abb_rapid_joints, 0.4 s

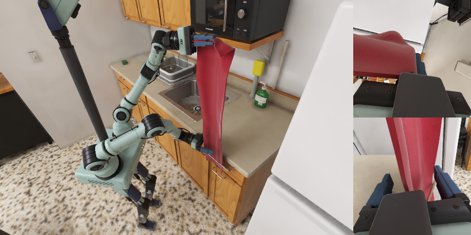R joints -30 68 5 94 -134 90 146, 545 49 932, 95 -31 -3, -31 -95 0, 85. L joints 14 34 96 67 75 -47 -46, 513 13 1519, 91 -39 9, -5 11 99, 8. Torso joints 336. Camera 510 -637 1706, -18 76 -63, 98 15 -10
T_ROB_R: MoveAbsJ [-29.9,68.4,5.1,93.9,-133.5,89.5,145.8], vmax, fine, tool0;
T_ROB_R: g_MoveTo 85.3;
T_ROB_L: MoveAbsJ [14.0,33.6,96.4,66.7,75.4,-46.8,-46.4], vmax, fine, tool0;
T_ROB_L: g_MoveTo 7.6;
Set_torso [336.5];

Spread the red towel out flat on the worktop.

T_ROB_R: MoveAbsJ [-29.8,68.3,5.1,93.9,-133.6,89.4,145.8], vmax, fine, tool0;
T_ROB_R: g_MoveTo 51.7;
T_ROB_L: MoveAbsJ [14.0,33.6,96.4,66.8,75.3,-46.7,-46.2], vmax, fine, tool0;
T_ROB_L: g_MoveTo 0.1;
